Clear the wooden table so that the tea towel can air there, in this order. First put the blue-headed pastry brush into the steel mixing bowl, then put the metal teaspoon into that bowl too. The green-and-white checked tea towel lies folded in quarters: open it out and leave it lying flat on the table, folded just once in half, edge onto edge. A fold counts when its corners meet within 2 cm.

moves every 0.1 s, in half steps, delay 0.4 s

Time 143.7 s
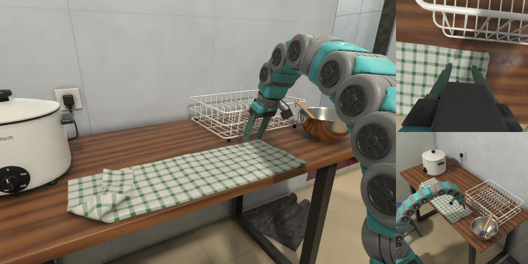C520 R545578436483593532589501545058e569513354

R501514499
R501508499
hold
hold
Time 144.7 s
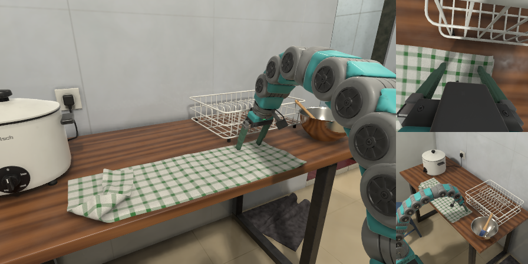C520 R544583437483593533589500545080e568514354

R496502513500496500500
R496502513
R496502507500498500500
R499502501
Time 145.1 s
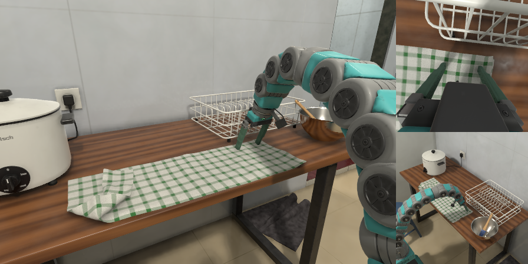C520 R543583440483593533588500547080e568515357

hold
hold
R500478497
R493458493
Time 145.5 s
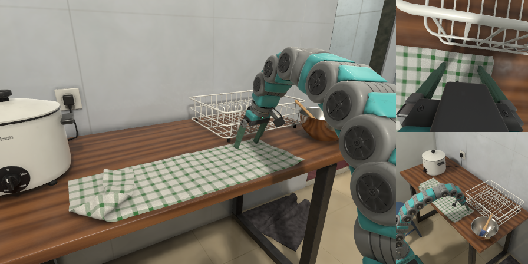C520 R543583441482593533588500548080e568516359

R473442479
R452440460
R434460445
R421482438501500501500
R415492432
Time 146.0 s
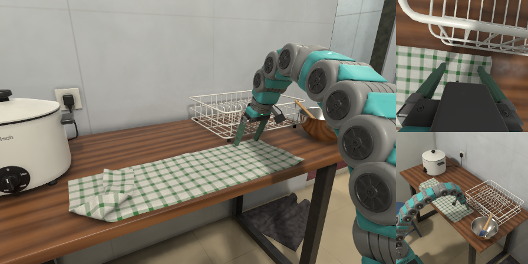C520 R542577440482593533588500548080e566514357

R415494432500502500500
R417494430500502500500
R417494430
R415492432
